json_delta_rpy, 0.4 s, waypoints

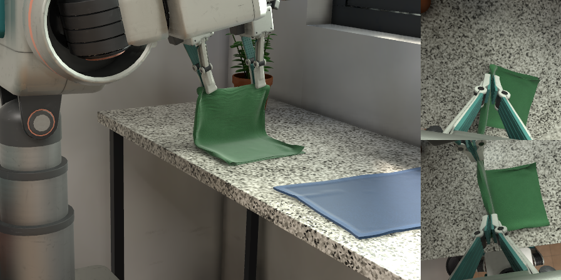R 453 31 141, 38 2 -93, 4 -100 -1, 3. L 597 39 140, 21 1 -98, 4 -100 0, 3. Camera -355 -1319 443, 50 82 -26, 86 -51 3

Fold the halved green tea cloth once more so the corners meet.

{"right": {"position": {"x": -0.1, "y": -4.6, "z": 2.5}, "rotation": {"roll": -0.4, "pitch": 0.1, "yaw": -0.1}, "grip": 0.00}, "left": {"position": {"x": 0.4, "y": -4.8, "z": 2.6}, "rotation": {"roll": -0.3, "pitch": -0.2, "yaw": 0.0}, "grip": 0.00}}
